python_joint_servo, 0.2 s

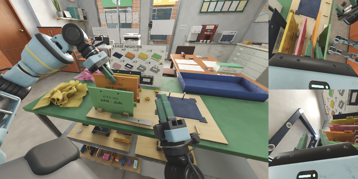R joints 63 9 -57 122 -53 -28 -20, 474 92 168, 64 58 50, 37 33 -87, 40. L joints 117 73 -53 106 117 -87 -30, 488 320 180, 21 -57 -79, -93 -36 1, 8. Torso joints 280. Base. Head 32 35. Camera 227 47 377, 70 43 -57, 53 -85 0
right.servo_j([1.092, 0.162, -0.998, 2.132, -0.928, -0.486, -0.344])
right.gripper.move(0.040)
left.servo_j([2.035, 1.278, -0.922, 1.855, 2.047, -1.520, -0.526])
left.gripper.move(0.008)
torso.move(0.280)
base.move(0.000, 0.000, 0.000)
head.move(0.555, 0.611)

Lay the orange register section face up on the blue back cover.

right.servo_j([1.089, 0.172, -0.995, 2.141, -0.928, -0.484, -0.343])
right.gripper.move(0.050)
left.servo_j([2.152, 1.187, -0.893, 1.777, 2.055, -1.631, -0.444])
left.gripper.move(0.000)
